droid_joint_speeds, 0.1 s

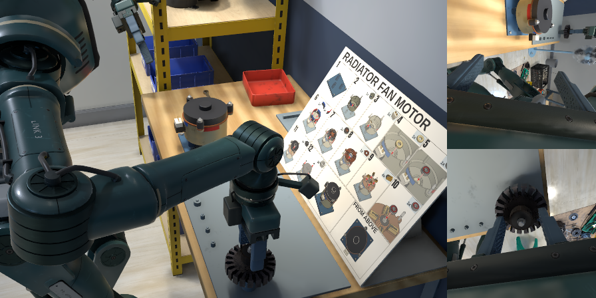R joints 75 88 -85 115 -94 82 -152, 353 -420 97, 0 0 -100, -1 -100 0, 51. L joints 127 113 -131 134 -59 63 -172, 289 247 178, 19 -79 -59, -24 -62 75, 110. Torso joints 430. Base. Camera 139 -965 711, 24 78 -57, 96 -29 1

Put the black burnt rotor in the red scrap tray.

[-0.04, -0.01, -0.02, -0.02, -0.03, -0.05, -0.01, 0.58, 0.00, 0.00, 0.00, 0.00, 0.00, 0.00, 0.00, 0.00, 0.000, 0.000, 0.000, 0.00]
